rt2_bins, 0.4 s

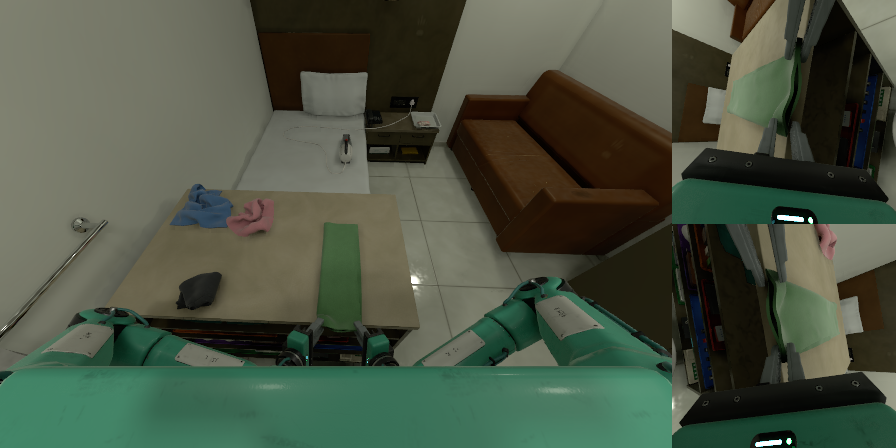R 314 -63 822, 78 34 -52, 56 -3 83, 10. L 318 49 822, 75 -41 -52, -56 3 -83, 20. Base. Head 0 50. Camera 130 0 1506, 64 0 -77, 0 -100 0

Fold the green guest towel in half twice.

0 125 128 125 128 128 128 245 128 128 128 128 128 128 208 128 128 128 128 128
